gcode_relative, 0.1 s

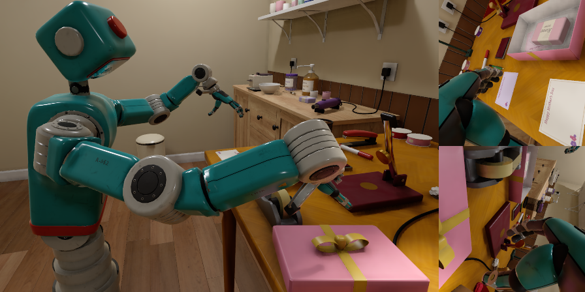R 502 -302 124, 68 -9 -73, 11 99 -2, 44, tips 10 4 83, 15 58 83, 4 58 83, -6 27 43, -14 26 39. L 447 220 141, 1 0 -100, -86 50 -1, 63, tips 10 23 71, 13 -85 72, 3 -85 73, -9 -86 70, -20 -81 57. Camera 224 -643 354, 21 92 -33, 97 -23 -2

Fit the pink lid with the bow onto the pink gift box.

T1 G91 G1 X-0.4 Y-2.6 Z-5.4 A-0.7 B-0.4 C-0.2 S41.6
T2 G91 G1 X0.0 Y0.0 Z0.0 A0.0 B0.0 C0.0 S63.3
